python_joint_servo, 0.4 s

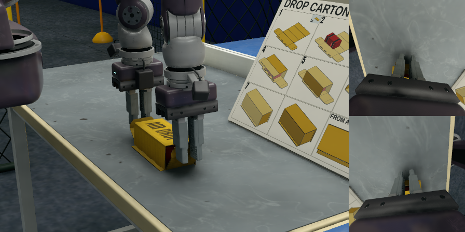R joints -10 59 -9 129 -60 2 -18, 378 -142 42, 0 -4 -100, -100 5 0, 17. L joints -18 51 10 112 -16 8 -58, 390 89 38, 0 4 -100, 100 -5 0, 17. Torso joints 777. Base. Camera -74 -965 416, 44 84 -31, 88 -47 -3
right.servo_j([-0.170, 1.038, -0.165, 2.250, -1.039, 0.041, -0.313])
right.gripper.move(0.017)
left.servo_j([-0.319, 0.888, 0.176, 1.959, -0.283, 0.132, -1.020])
left.gripper.move(0.017)
torso.move(0.777)
base.move(0.000, 0.000, 0.000)

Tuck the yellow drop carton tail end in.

right.servo_j([-0.208, 1.047, -0.193, 2.252, -0.926, 0.082, -0.390])
left.servo_j([-0.354, 0.866, 0.199, 1.937, -0.368, 0.167, -0.901])
